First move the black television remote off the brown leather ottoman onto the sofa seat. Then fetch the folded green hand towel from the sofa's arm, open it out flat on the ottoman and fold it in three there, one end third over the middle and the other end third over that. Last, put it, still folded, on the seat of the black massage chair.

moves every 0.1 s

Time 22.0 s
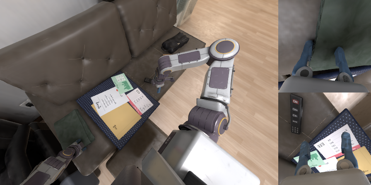C569 R533655318501600500530500405072e580570314 L408672223485597519441476577045e432561198

L496502506500500500490
L496502506500500500490
L496501506500500500490
L495501506500500500490
L495502506500500500490
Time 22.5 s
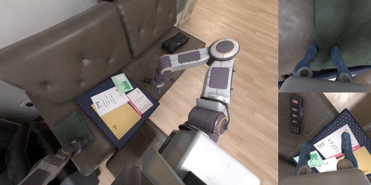C569 R533655318501600500530500405072e580570314 L406672225485597519441476577027e432562199

L496502506500500500490
L496502506500500500490
L498501504500500500490
L499501502500500499492
L501501500500500499493
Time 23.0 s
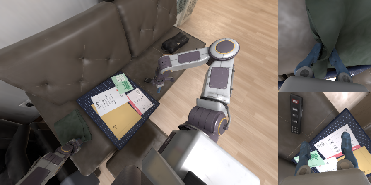C569 R533655318500600500530500405072e581570314 L405671227485597519441476577009e432562200

L501502499500499499495
L502502498500499500495
hold
hold
hold
